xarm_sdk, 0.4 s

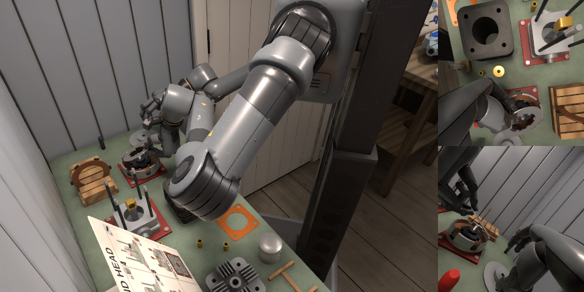R 505 -8 89, 39 31 -87, 68 54 50, 64, tips 17 6 124, 27 86 125, 6 87 125, -13 40 67. L 461 149 108, 84 -17 -52, 51 -10 86, 0, tips 16 -41 123, 24 -53 125, 6 -53 124, -14 -43 56. Base. Camera 69 783 743, 20 -72 -66, -97 -25 -2
right.set_servo_cartesian([504.8, -8.3, 88.7, 150.3, -0.2, 128.7])
right.set_gripper_position(564)
right.move_thumb(17.4, 6.3, 123.6)
right.move_index(27.2, 86.4, 124.7)
right.move_middle(5.6, 86.7, 124.7)
right.move_ring(-13.1, 40.0, 66.6)
left.set_servo_cartesian([461.4, 149.1, 108.0, 121.2, 0.2, 78.8])
left.set_gripper_position(0)
left.move_thumb(16.4, -40.7, 123.2)
left.move_index(24.0, -53.3, 124.6)
left.move_middle(5.6, -53.1, 123.9)
left.move_ring(-13.6, -43.1, 56.5)
base.move(0.0, 0.0, 0.0)

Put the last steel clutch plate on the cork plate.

right.set_servo_cartesian([504.8, -8.4, 88.7, 150.3, -0.2, 128.7])
right.set_gripper_position(565)
right.move_thumb(17.3, 5.8, 123.6)
right.move_index(26.9, 86.5, 124.7)
right.move_ring(-13.3, 40.6, 65.9)
left.set_servo_cartesian([464.8, 147.9, 108.4, 122.5, -0.9, 79.3])
left.set_gripper_position(4)
left.move_thumb(20.4, -67.1, 111.0)
left.move_index(23.1, -37.6, 117.7)
left.move_middle(5.6, -41.0, 117.2)
left.move_ring(-13.5, -43.2, 56.5)
